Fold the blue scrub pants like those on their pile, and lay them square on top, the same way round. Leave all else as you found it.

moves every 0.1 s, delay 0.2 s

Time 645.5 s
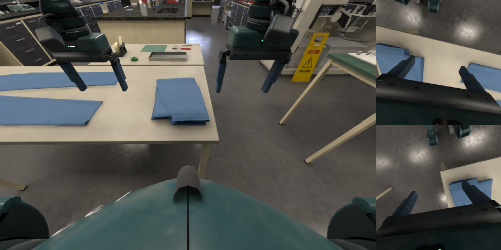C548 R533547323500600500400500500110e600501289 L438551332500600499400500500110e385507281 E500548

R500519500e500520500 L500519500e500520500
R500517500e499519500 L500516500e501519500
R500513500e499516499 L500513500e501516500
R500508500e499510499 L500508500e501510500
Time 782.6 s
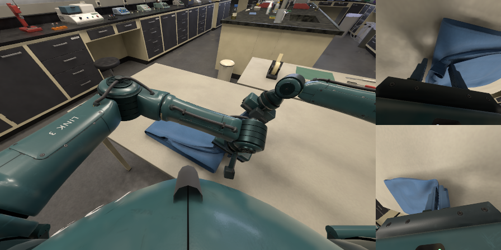C548 R552600343463591517579540454005e622542277 L532608314497593537417477551052e462544312 E500548

L500501501
hold
hold
hold
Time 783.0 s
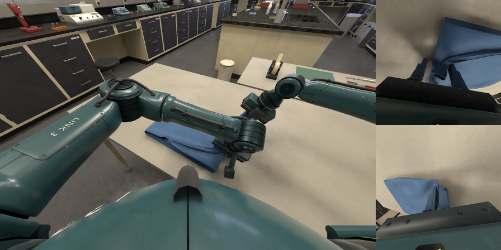C548 R552600343463591517579540454005e622542277 L532609315497593537417477551052e462545312 E500548

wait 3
L500501500
L500502500
L500503500
L500503500
L500503500
L500503500
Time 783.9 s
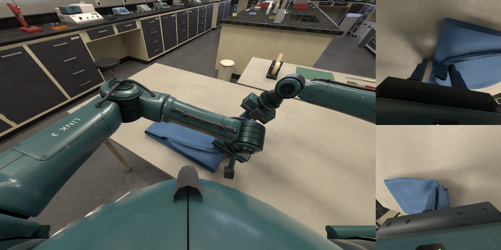C548 R552600343463591517579540454005e622542277 L532610315497593537417477551052e462546312 E500548

hold
hold
L500502500
hold
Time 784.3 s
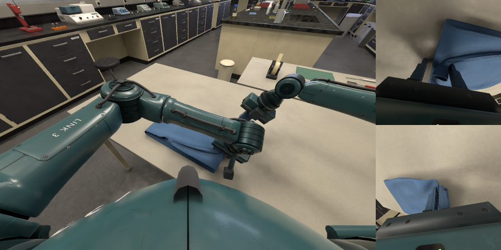C548 R552600343463591517579540454005e622542277 L532611315497593537417477551052e462546312 E500548

L501502500
hold
hold
L500503500
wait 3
L500502500499500500496
L500502501500500500500
L499502501501500501493
